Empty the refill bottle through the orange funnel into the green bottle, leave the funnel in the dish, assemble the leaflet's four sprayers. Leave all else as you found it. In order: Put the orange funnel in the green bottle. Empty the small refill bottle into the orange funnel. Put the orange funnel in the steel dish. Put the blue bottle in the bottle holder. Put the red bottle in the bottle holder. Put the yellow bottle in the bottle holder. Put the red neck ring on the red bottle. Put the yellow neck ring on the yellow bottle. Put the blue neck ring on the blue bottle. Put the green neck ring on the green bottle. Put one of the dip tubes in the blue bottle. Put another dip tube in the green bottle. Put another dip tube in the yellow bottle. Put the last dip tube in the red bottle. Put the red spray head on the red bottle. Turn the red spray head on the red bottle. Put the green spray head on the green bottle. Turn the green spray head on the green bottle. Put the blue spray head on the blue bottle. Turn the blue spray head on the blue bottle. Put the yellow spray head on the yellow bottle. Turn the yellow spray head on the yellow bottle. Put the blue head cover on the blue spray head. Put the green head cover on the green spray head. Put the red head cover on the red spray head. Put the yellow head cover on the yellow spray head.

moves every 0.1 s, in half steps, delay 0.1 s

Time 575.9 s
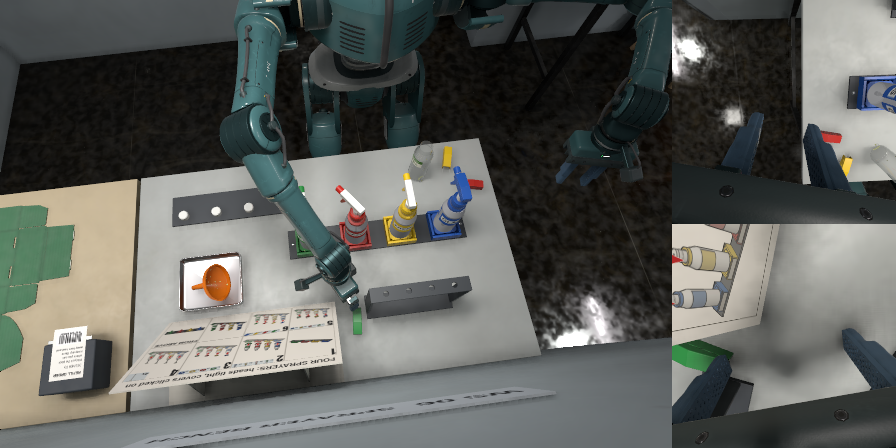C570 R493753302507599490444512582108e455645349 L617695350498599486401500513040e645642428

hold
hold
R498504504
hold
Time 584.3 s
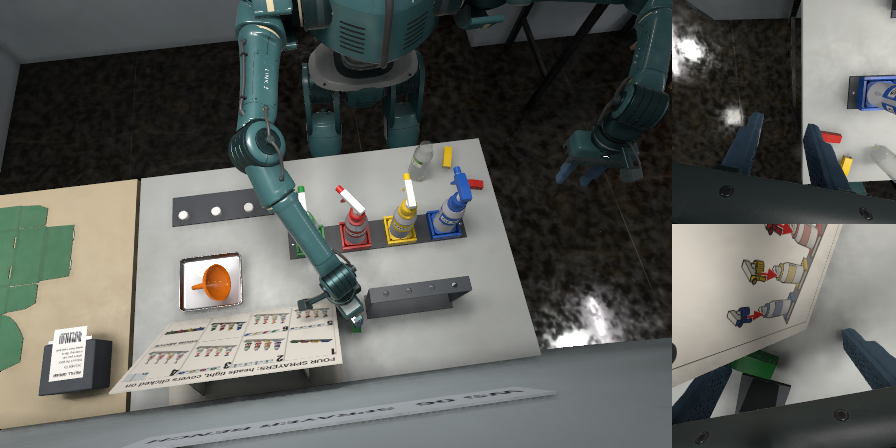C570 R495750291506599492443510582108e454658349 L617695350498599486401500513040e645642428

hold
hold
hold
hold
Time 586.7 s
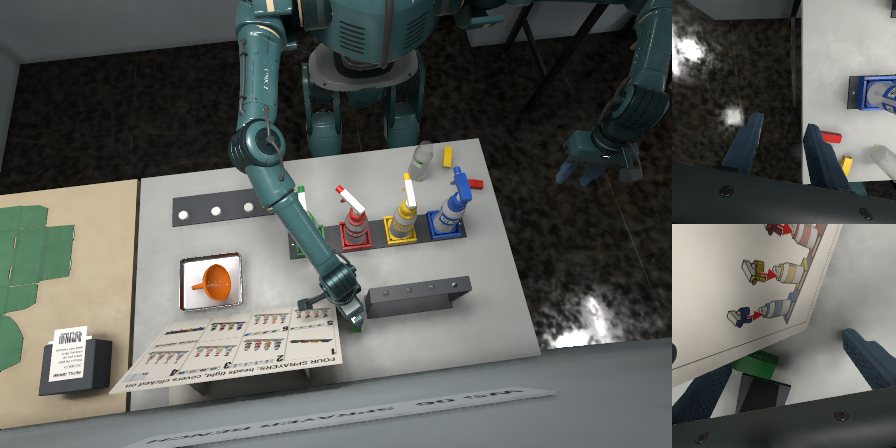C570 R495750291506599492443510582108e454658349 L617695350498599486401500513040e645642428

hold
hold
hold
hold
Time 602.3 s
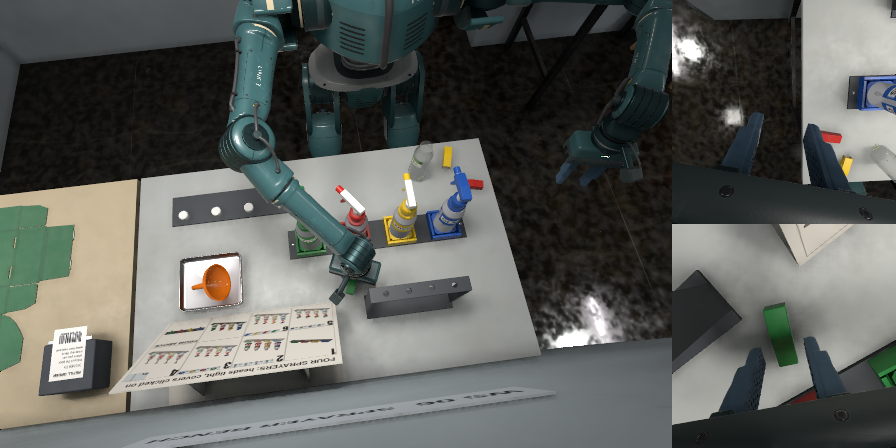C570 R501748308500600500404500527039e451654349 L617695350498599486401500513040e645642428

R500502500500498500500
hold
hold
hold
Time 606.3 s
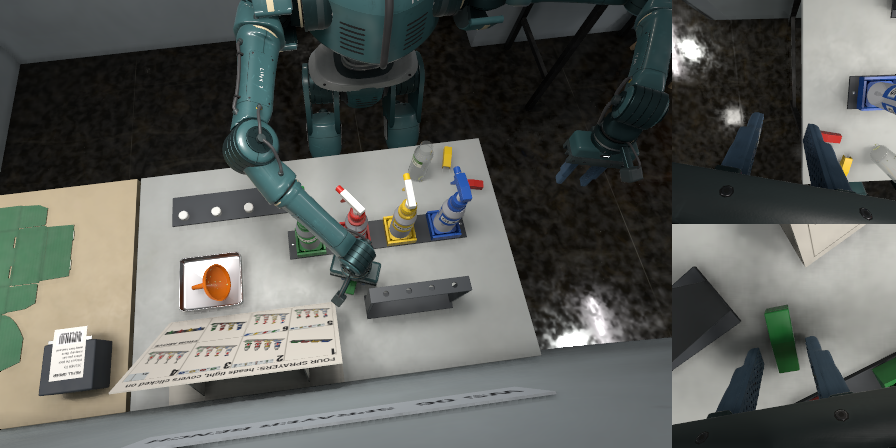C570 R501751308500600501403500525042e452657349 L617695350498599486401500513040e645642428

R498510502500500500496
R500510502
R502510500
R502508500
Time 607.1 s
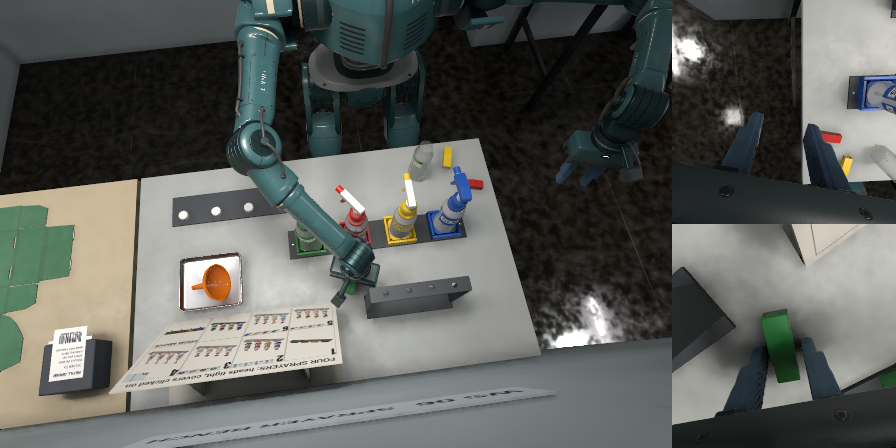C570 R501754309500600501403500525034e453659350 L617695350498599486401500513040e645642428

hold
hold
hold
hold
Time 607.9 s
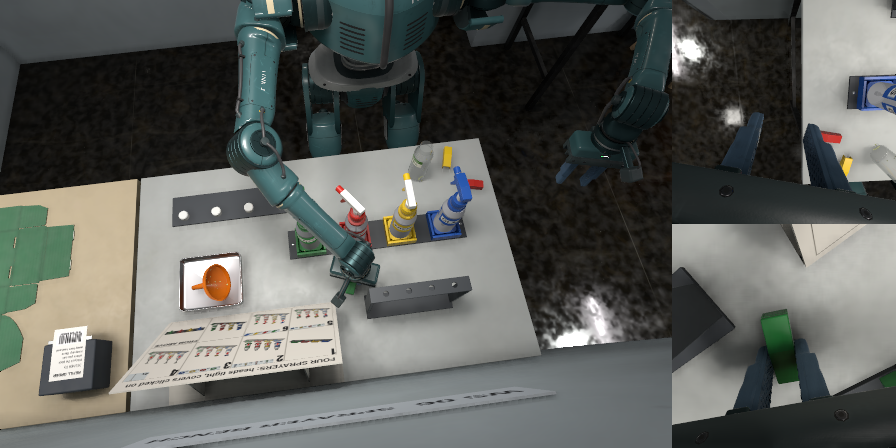C570 R501755309500600501403500525021e453659350 L617695350498599486401500513040e645642428

hold
hold
hold
hold
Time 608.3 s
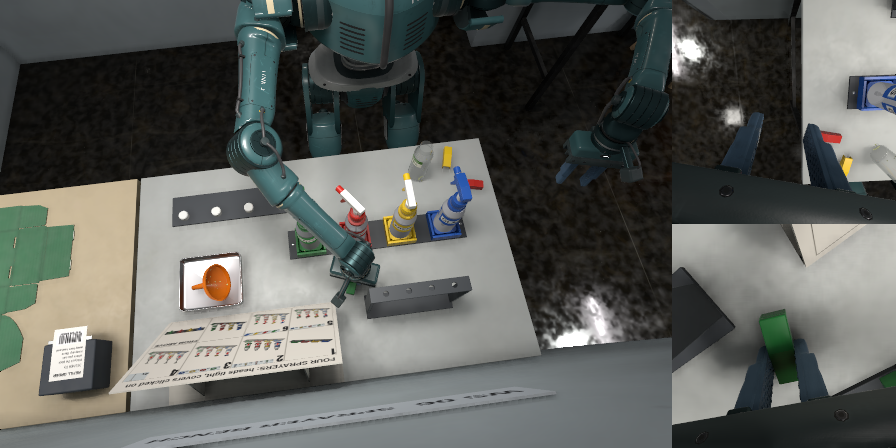C570 R501755309500600501403500525021e453659350 L617695350498599486401500513040e645642428

hold
hold
hold
hold
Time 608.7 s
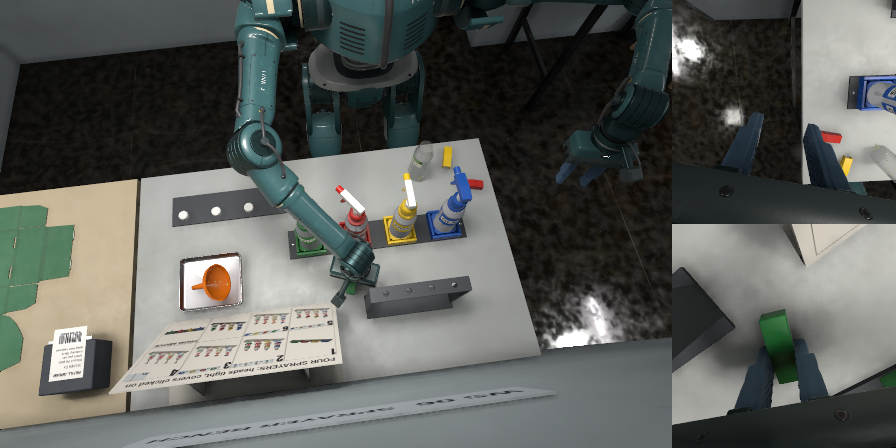C570 R501755309500600501403500525021e453659350 L617695350498599486401500513040e645642428

hold
hold
hold
hold
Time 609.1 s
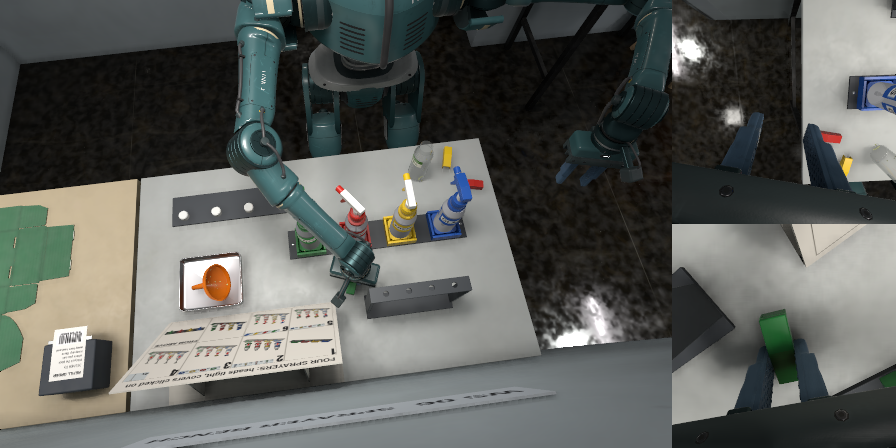C570 R501755309500600501403500525021e453659350 L617695350498599486401500513040e645642428

hold
hold
hold
hold
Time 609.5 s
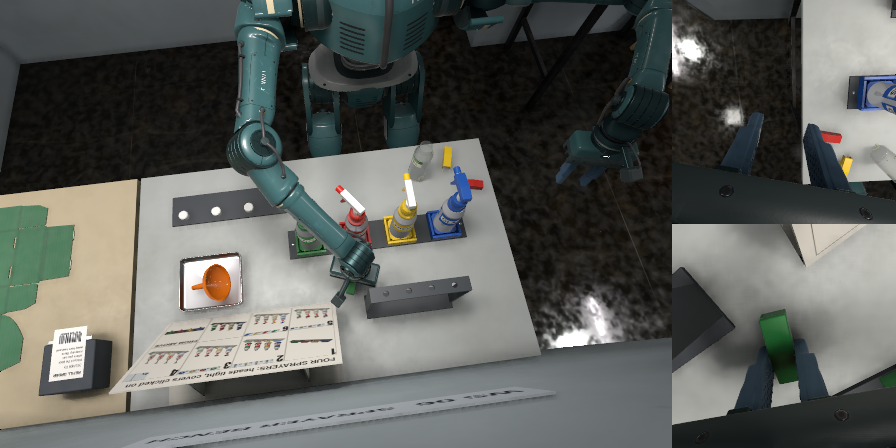C570 R501755309500600501403500525021e453659350 L617695350498599486401500513040e645642428

hold
hold
hold
hold
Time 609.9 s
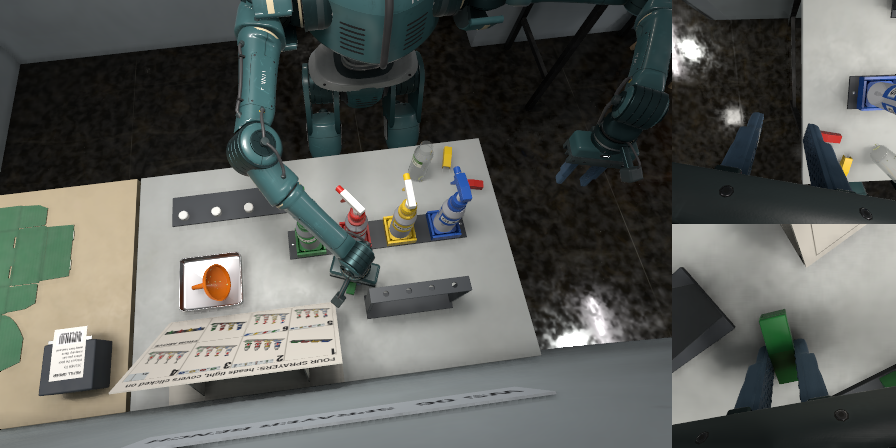C570 R501755309500600501403500525021e453659350 L617695350498599486401500513040e645642428

hold
hold
hold
hold
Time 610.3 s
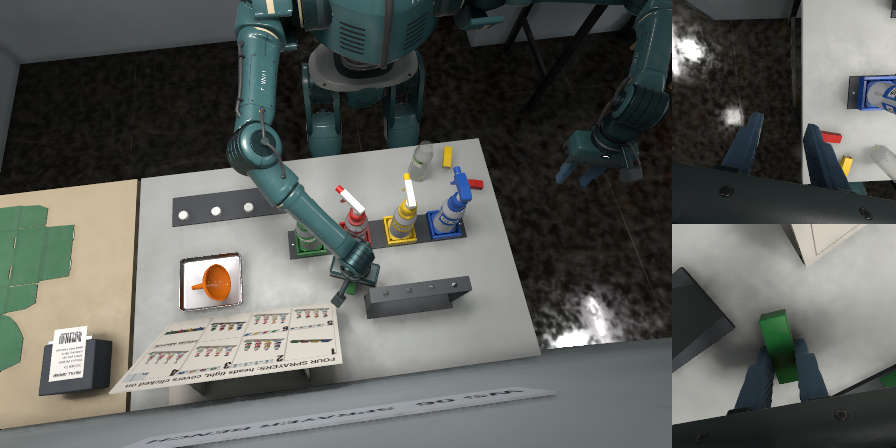C570 R501755309500600501403500525021e453659350 L617695350498599486401500513040e645642428

hold
hold
hold
hold
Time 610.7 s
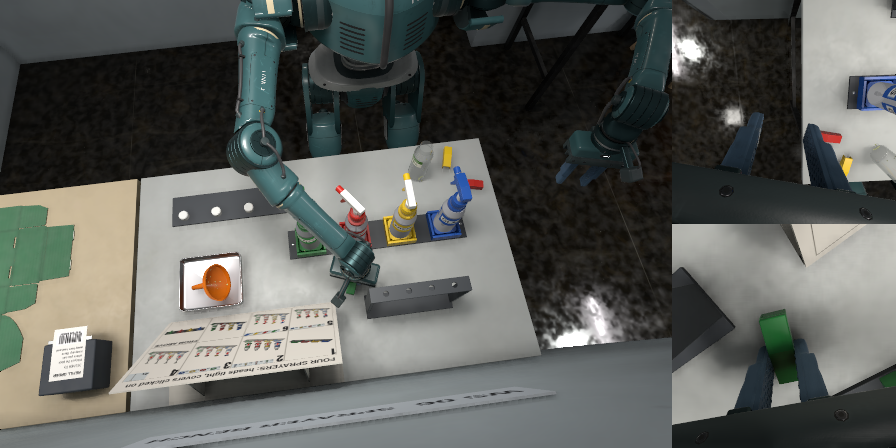C570 R501755309500600501403500525021e453659350 L617695350498599486401500513040e645642428

hold
hold
hold
hold
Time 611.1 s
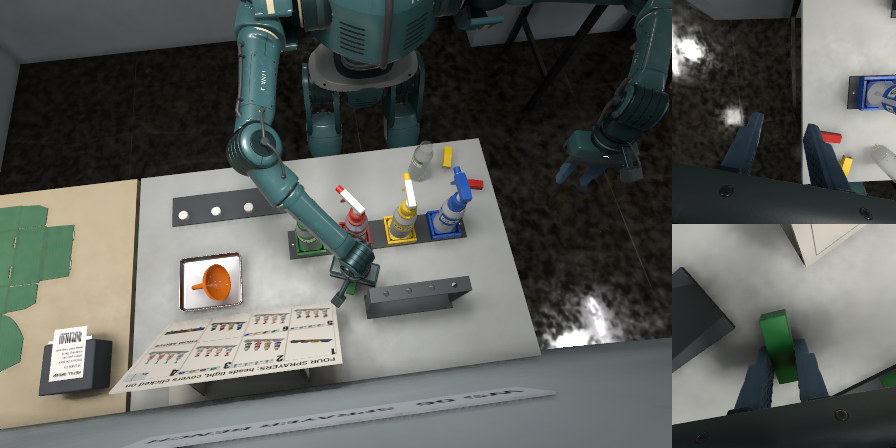C570 R501755309500600501403500525021e453659350 L617695350498599486401500513040e645642428

hold
hold
hold
hold
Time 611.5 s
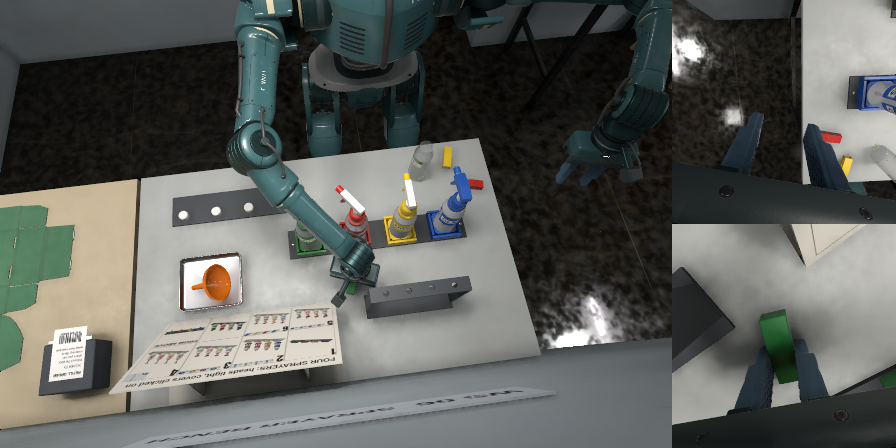C570 R501755309500600501403500525021e453659350 L617695350498599486401500513040e645642428

hold
hold
hold
hold
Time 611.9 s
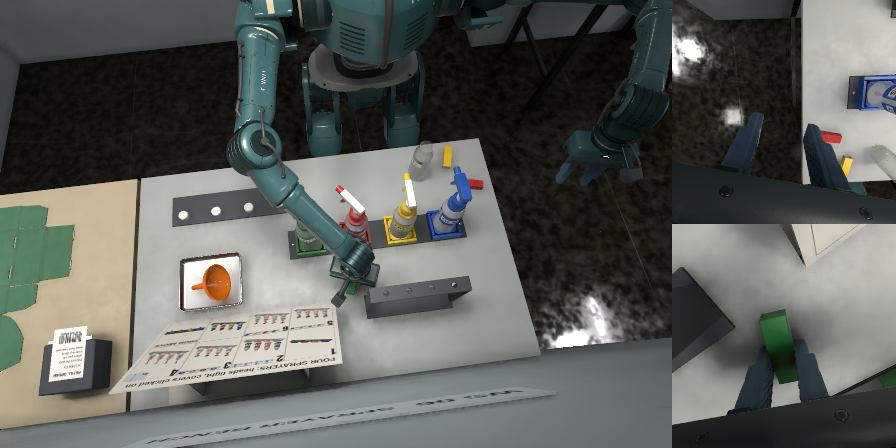C570 R501755309500600501403500525021e453659350 L617695350498599486401500513040e645642428

hold
hold
hold
hold
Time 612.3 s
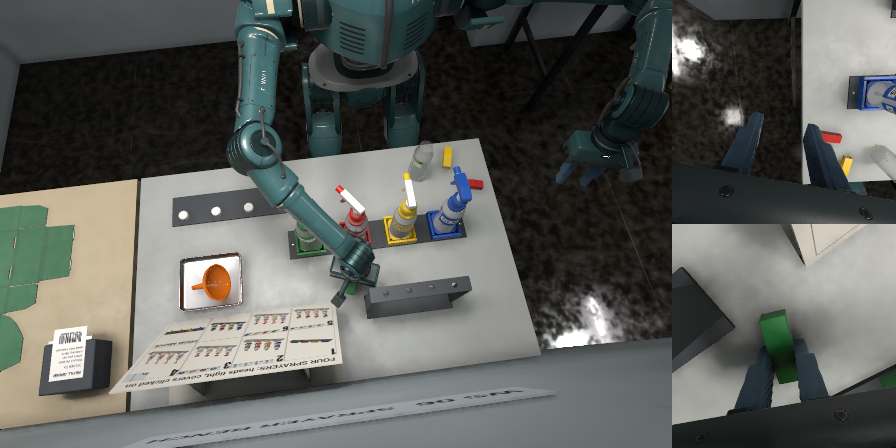C570 R501755309500600501403500525021e453659350 L617695350498599486401500513040e645642428

hold
hold
hold
hold
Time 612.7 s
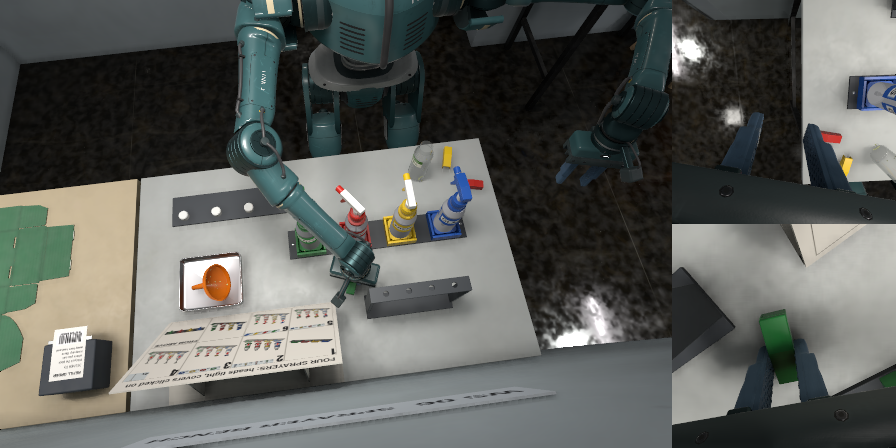C570 R501755309500600501403500525021e453659350 L617695350498599486401500513040e645642428

hold
hold
hold
hold
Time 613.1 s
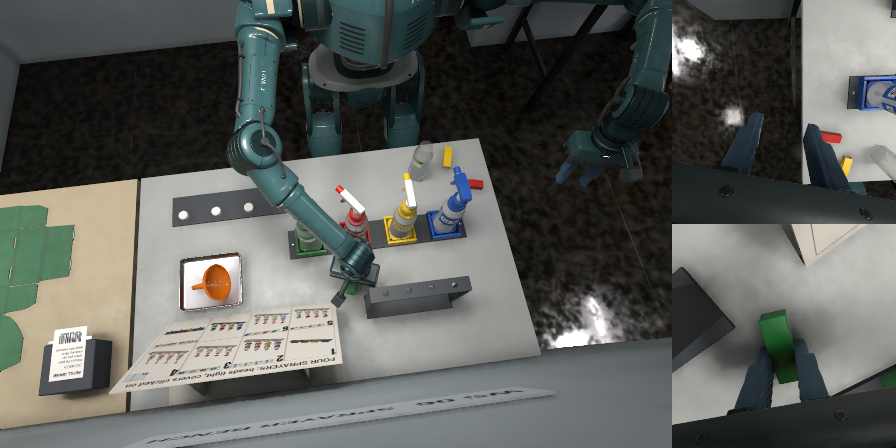C570 R501755309500600501403500525021e453659350 L617695350498599486401500513040e645642428

hold
hold
hold
hold
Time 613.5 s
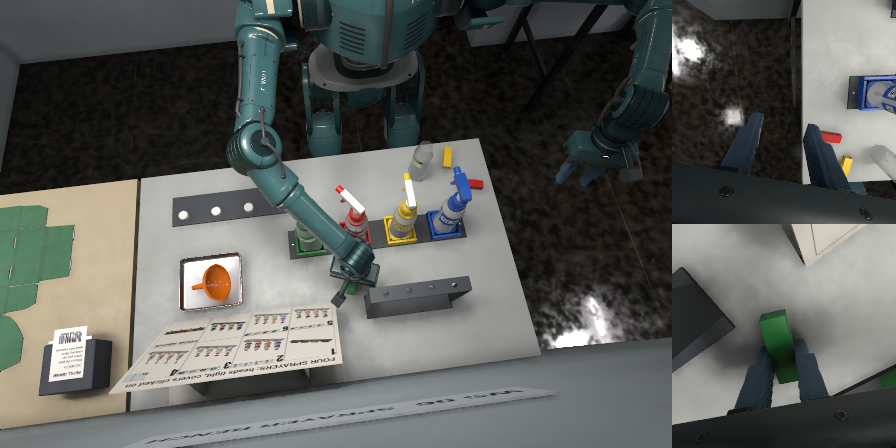C570 R501755309500600501403500525021e453659350 L617695350498599486401500513040e645642428

hold
hold
hold
hold
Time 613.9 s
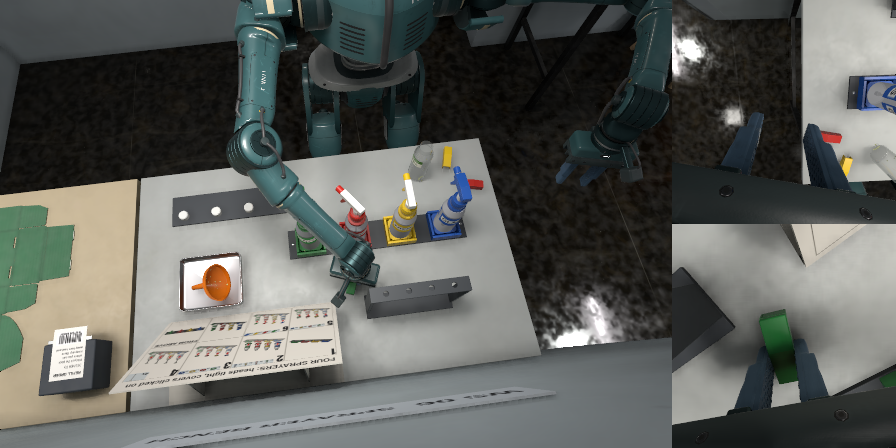C570 R501755309500600501403500525021e453659350 L617695350498599486401500513040e645642428

hold
hold
hold
hold
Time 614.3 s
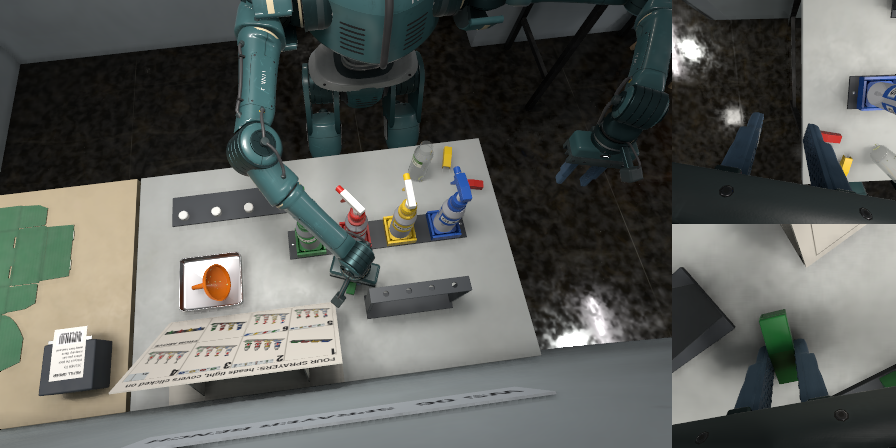C570 R501755309500600501403500525021e453659350 L617695350498599486401500513040e645642428

hold
hold
R500498500
R498494500
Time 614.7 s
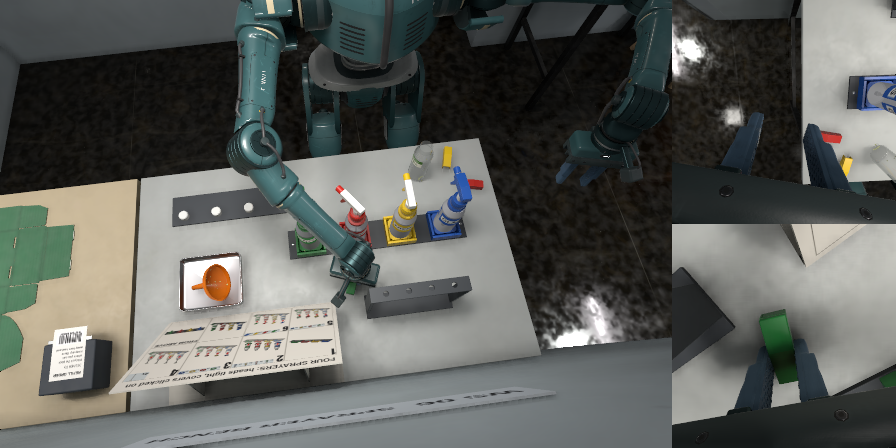C570 R501755309500600501403500525021e453659350 L617695350498599486401500513040e645642428

R498484502
R498476504
R498462504
R495448505
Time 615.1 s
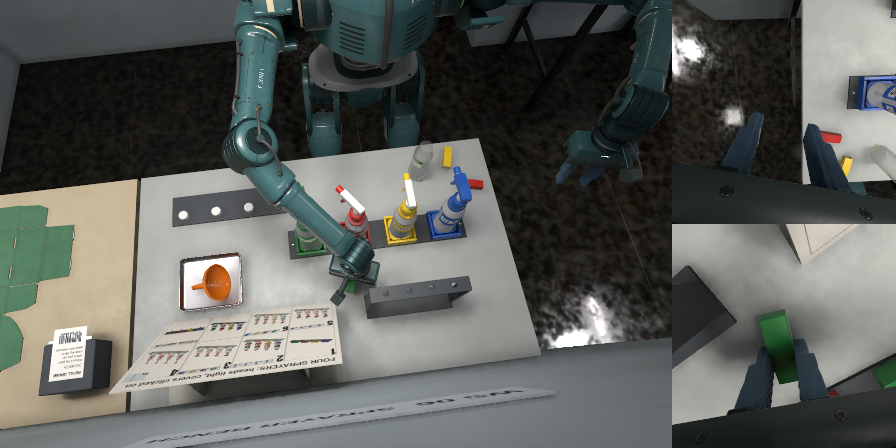C570 R501751309500600500403500525021e451657349 L617695350498599486401500513040e645642428

R495434507
R495426507
R495422507
R493420507
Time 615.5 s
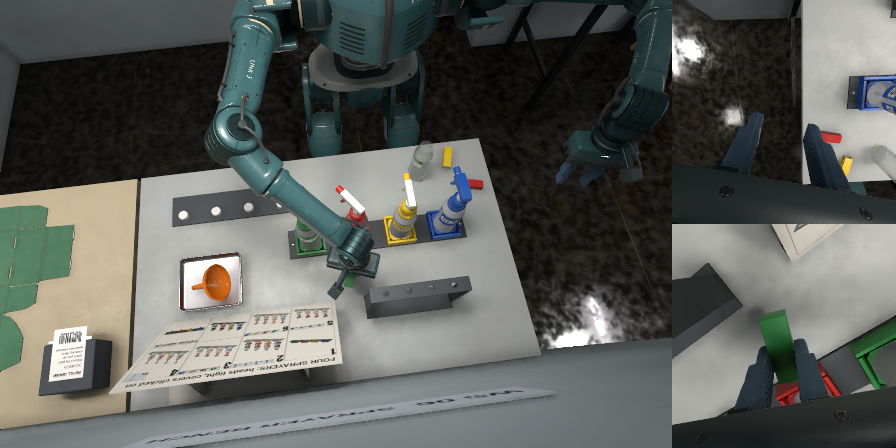C570 R499737310500600500403500525021e446648349 L617695350498599486401500513040e645642428

R491420507
R487420504
R487416506e476446511
R489412509
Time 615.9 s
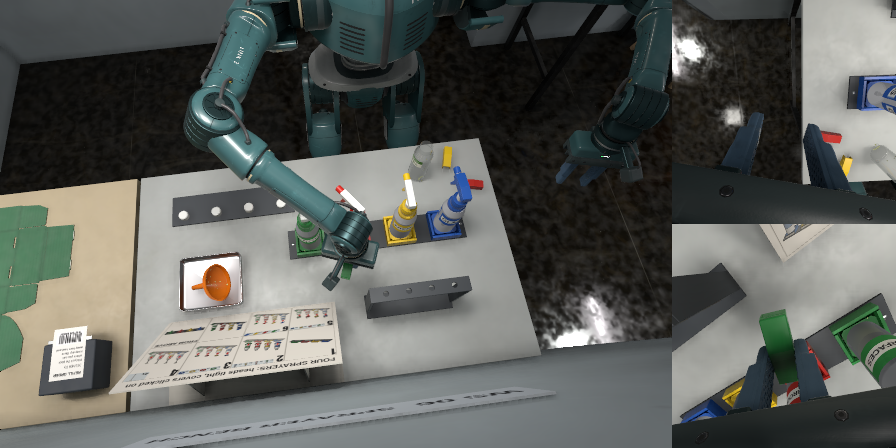C570 R497719312500600500403500525021e440638351 L617695350498599486401500513040e645642428

R485414510
R480420514
R473426519
R469436524
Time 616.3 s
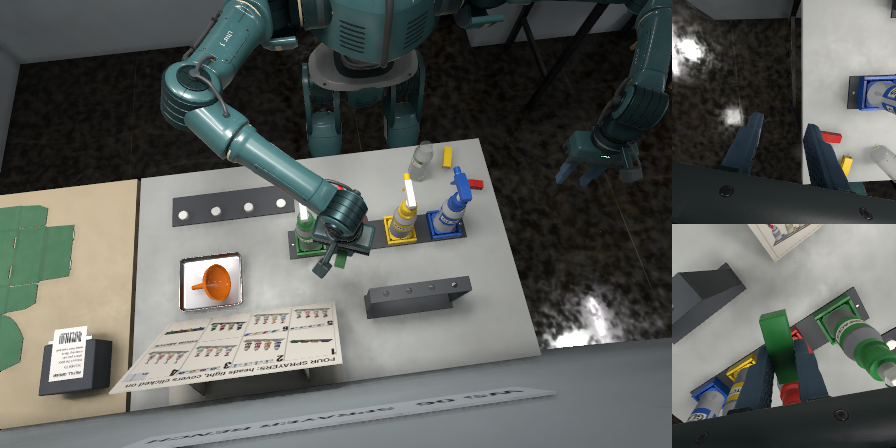C570 R494701314500600500403500525021e434627354 L617695350498599486401500513040e645641428

R464450532500496500500
R461462539500492500500
R458476545502486500500
R457486549502480500500
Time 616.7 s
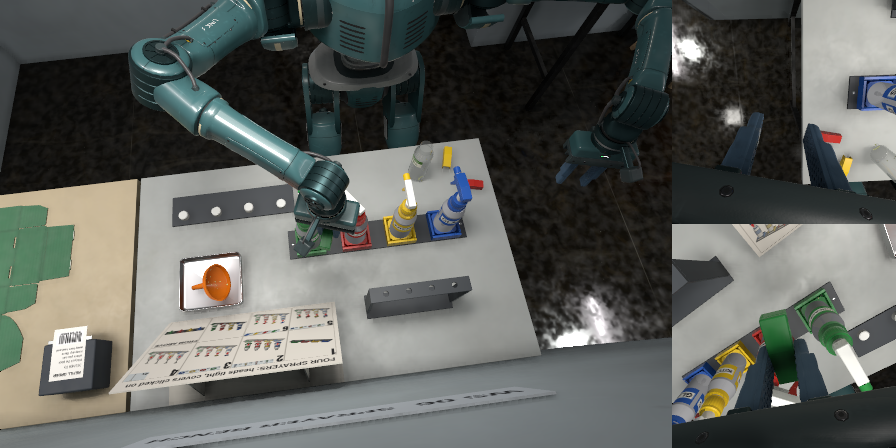C570 R486691322500600500402500521021e424621360 L617695350498599486401500513040e645641428

R459496551500474500500
R459502551500470500500
R464508548502470500500e458502529
R468512542502472502500
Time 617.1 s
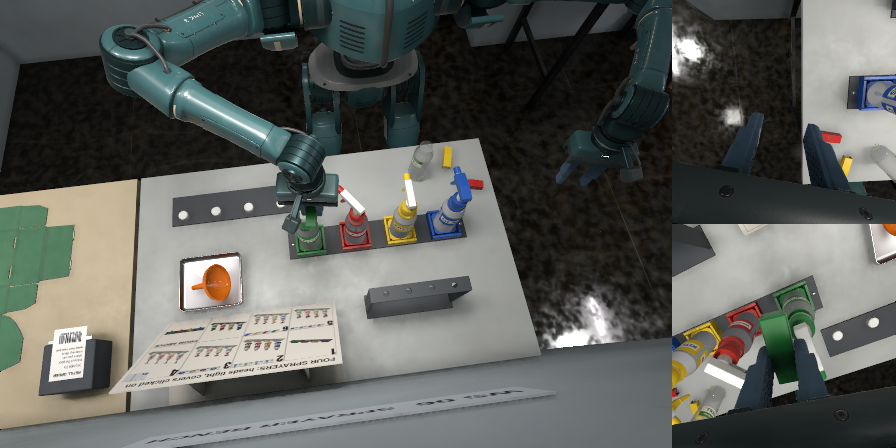C570 R477691332500600500400500502021e413621366 L617695350498599486401500513040e645641428

R476514533500480502500
R483516524500486500500
R490516513502492500500
R495516505502496500500
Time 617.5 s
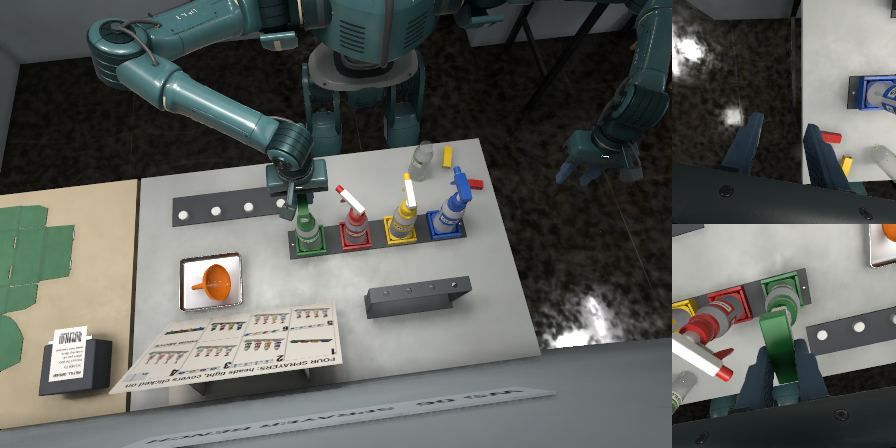C570 R472694339500600500401500488021e407622371 L617695350498599486401500513040e645641428

R498512502
R500508500
hold
hold
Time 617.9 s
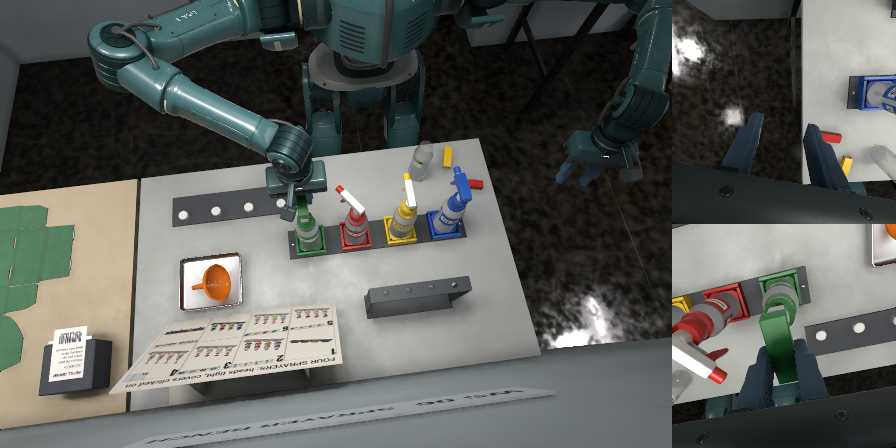C570 R472696339500600501401500487021e406624371 L617695350498599486401500513040e645641428

hold
hold
hold
hold
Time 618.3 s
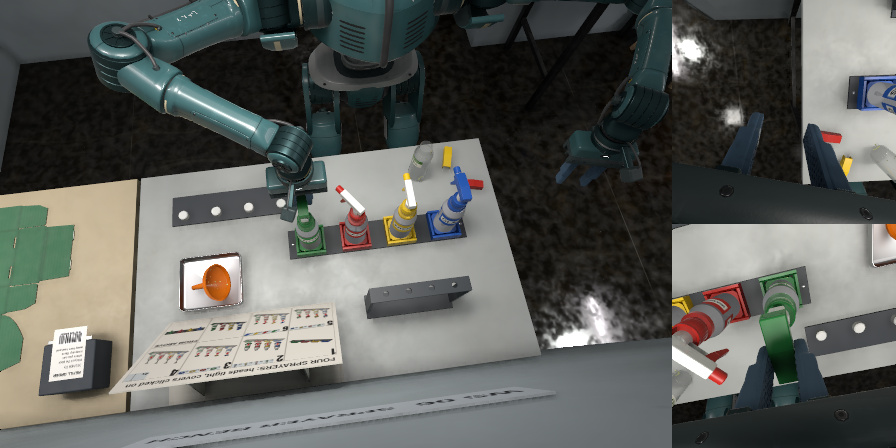C570 R472696339500600501401500487021e406624371 L617695350498599486401500513040e645641428

hold
hold
hold
hold
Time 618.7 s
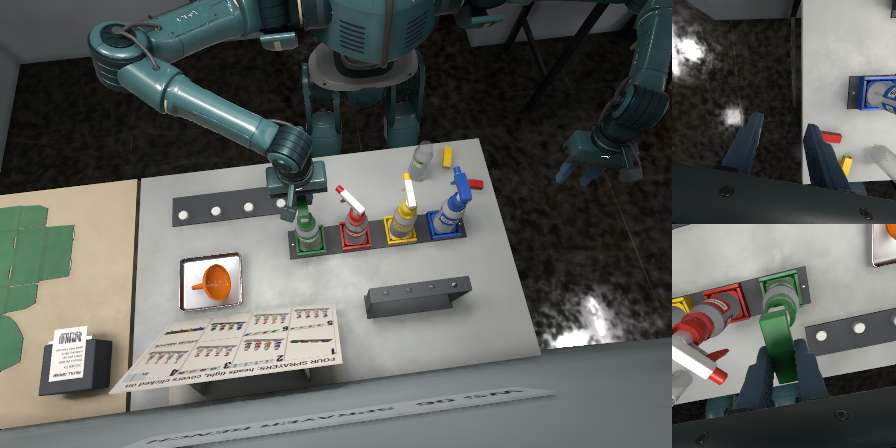C570 R472696339500600501401500487021e406624371 L617695350498599486401500513040e645641428

hold
hold
hold
hold
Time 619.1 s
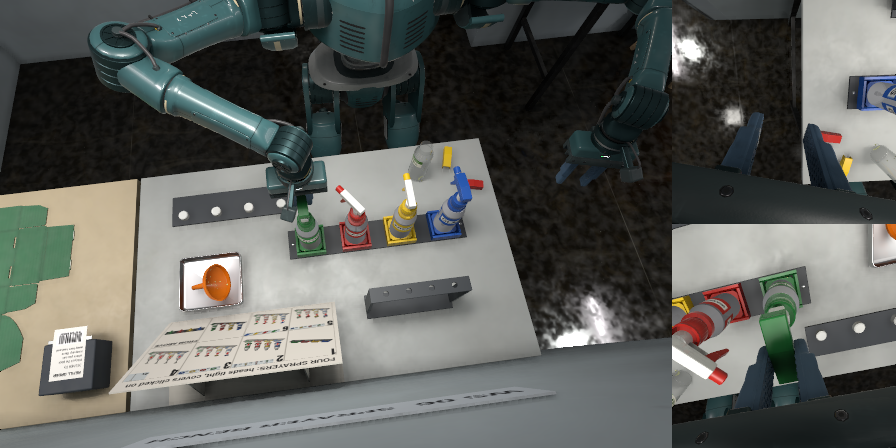C570 R472696339500600501401500487021e406624371 L617695350498599486401500513040e645641428

hold
hold
hold
hold
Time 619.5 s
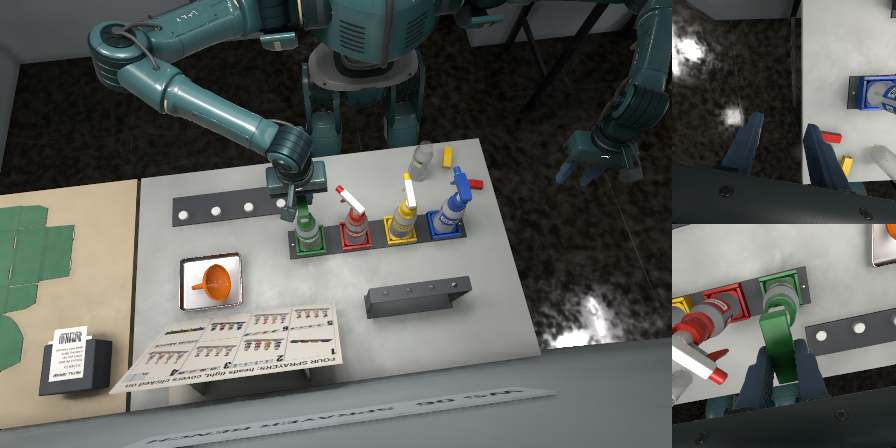C570 R472696339500600501401500487021e406624371 L617695350498599486401500513040e645641428

hold
hold
hold
hold
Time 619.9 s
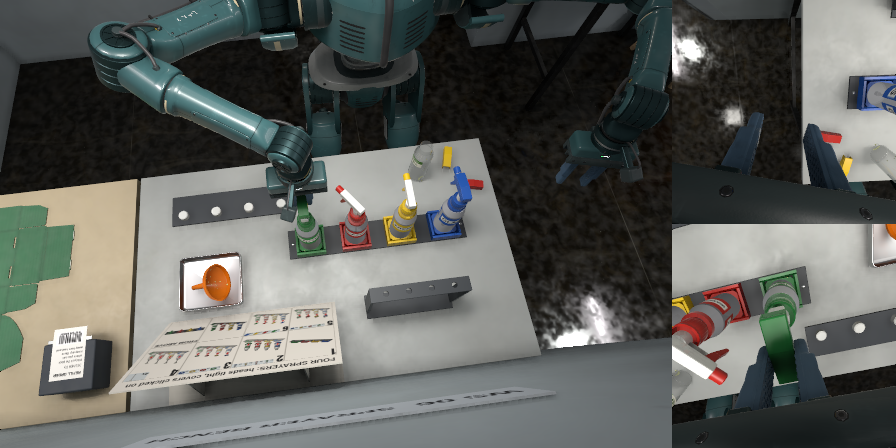C570 R472696339500600501401500487021e406624371 L617695350498599486401500513040e645641428

hold
hold
hold
hold
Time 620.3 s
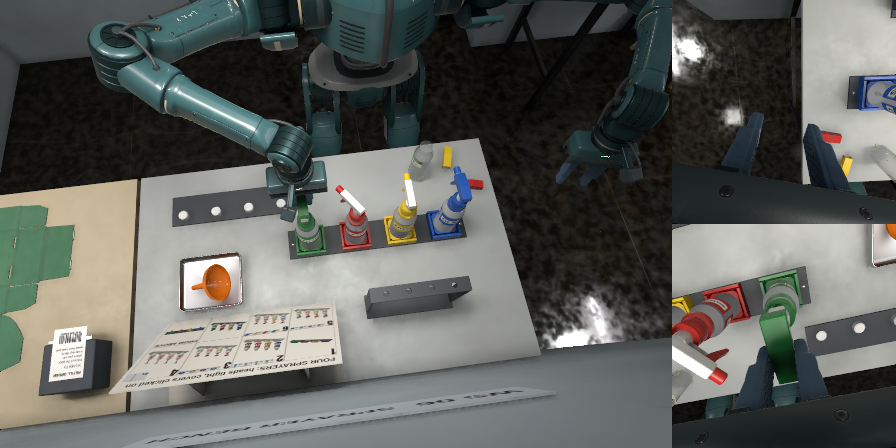C570 R472696339500600501401500487021e406624371 L617695350498599486401500513040e645641428

hold
hold
hold
hold
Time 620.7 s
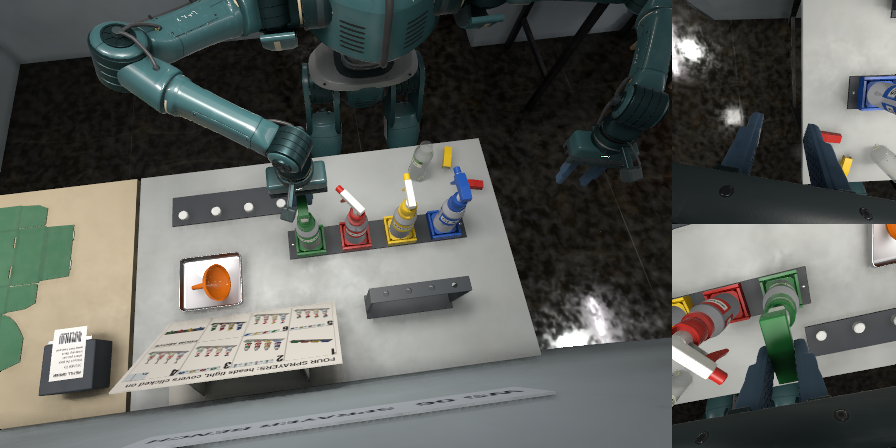C570 R472696339500600501401500487021e406624371 L617695350498599486401500513040e645641428

hold
hold
hold
hold
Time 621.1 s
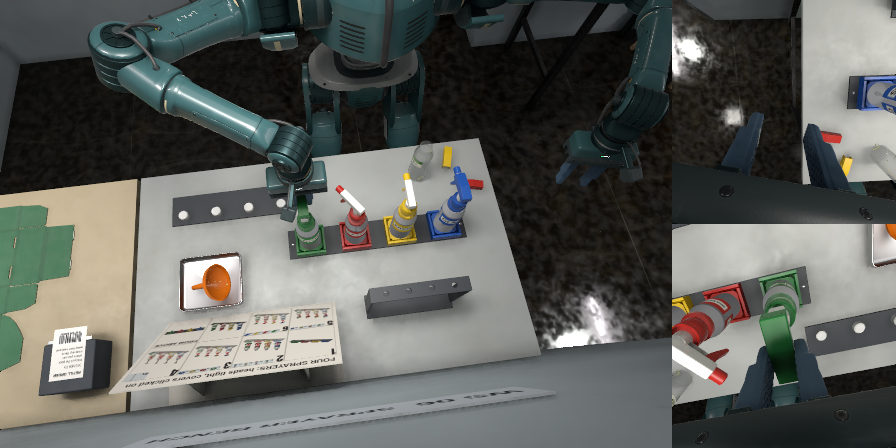C570 R472696339500600501401500487021e406624371 L617695350498599486401500513040e645641428

hold
hold
hold
hold
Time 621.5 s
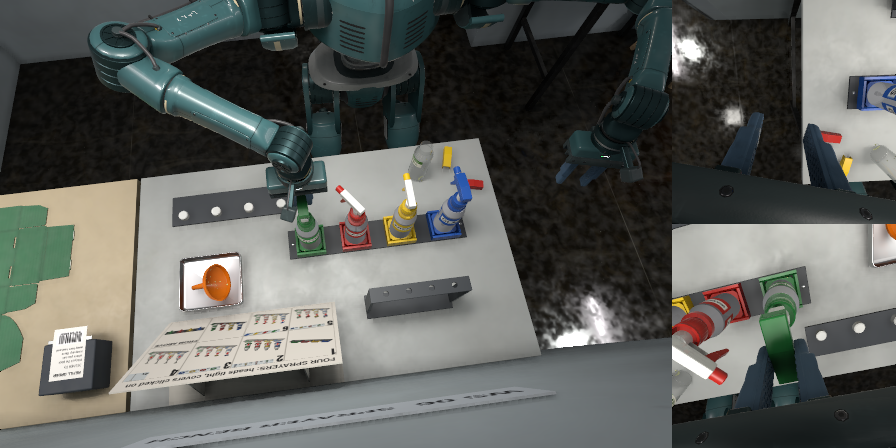C570 R472696339500600501401500487021e406624371 L617695350498599486401500513040e645641428

hold
hold
hold
hold
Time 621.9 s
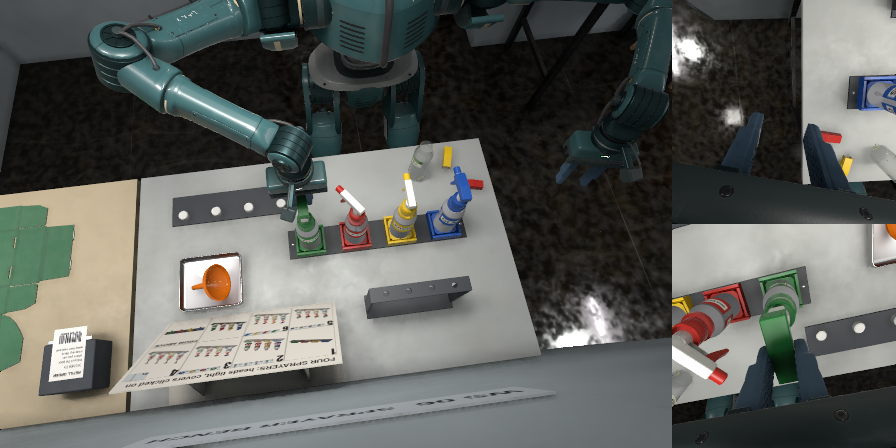C570 R472696339500600501401500487021e406624371 L617695350498599486401500513040e645641428

hold
hold
hold
hold
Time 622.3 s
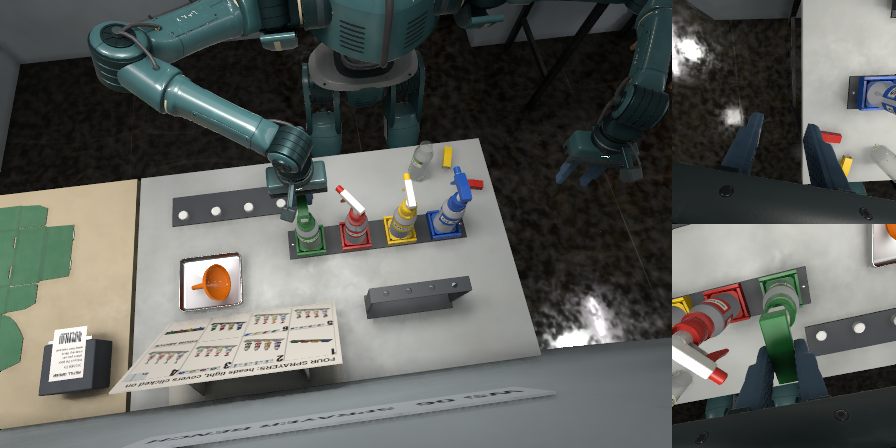C570 R472696339500600501401500487021e406624371 L617695350498599486401500513040e645641428

hold
hold
hold
hold
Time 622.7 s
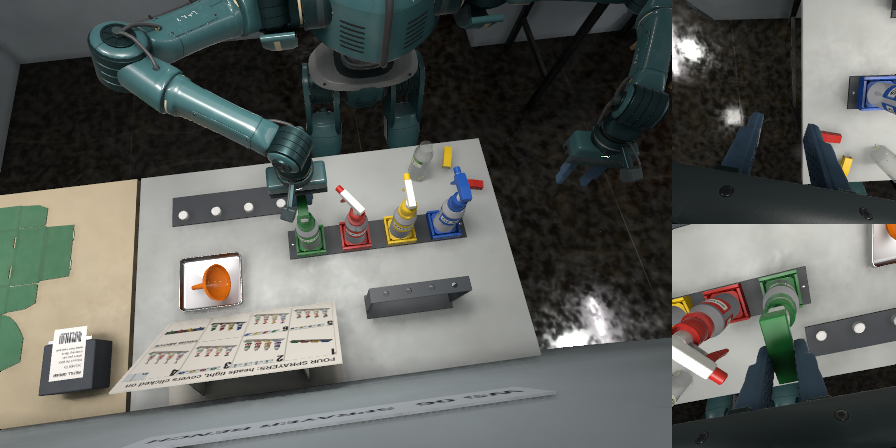C570 R472696339500600501401500487021e406624371 L617695350498599486401500513040e645641428

hold
R500502500
R500504500
R500506500500502500500
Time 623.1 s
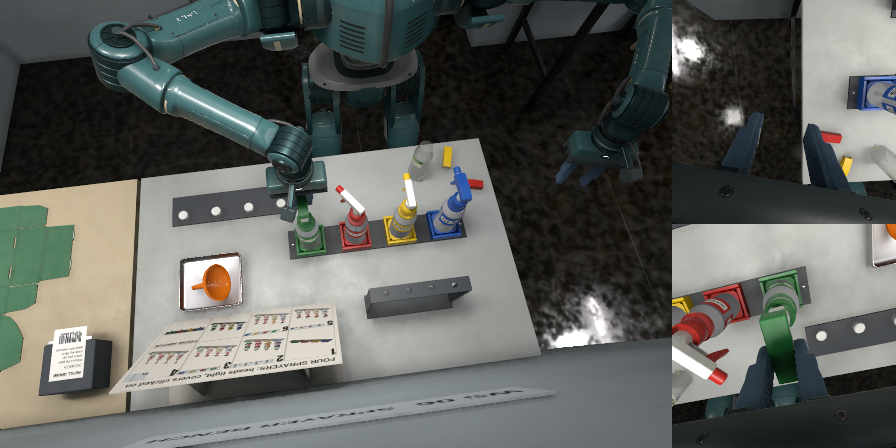C570 R472696339500600501401500487021e406624371 L617695350498599486401500513040e645641428

R498506500
R498508500500502500500
R500508500
R500506500
